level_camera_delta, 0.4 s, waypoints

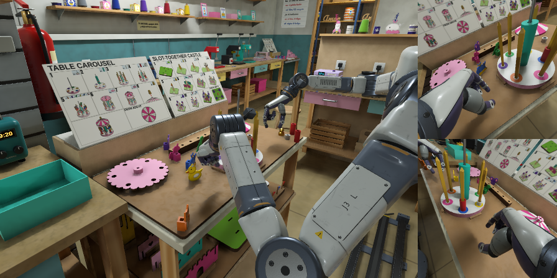R 281 369 1023, -4 92 -38, -100 -2 5, 26, tips 15 18 124, 15 75 126, 7 43 73, -10 40 63, -22 39 57. L 40 383 690, 28 93 25, 66 1 -75, 11, tips 15 -28 125, 15 -65 126, 6 -43 74, -10 -40 66, -22 -39 59. Base. Camera 471, 0 39 92, 100 0 0

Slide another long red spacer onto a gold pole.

R597479613501441499499t500500500i500501500m500500501r500500503l500500502 L500500500500500500499t500500500i500500500m500500500r500500500l500500500 B500500500
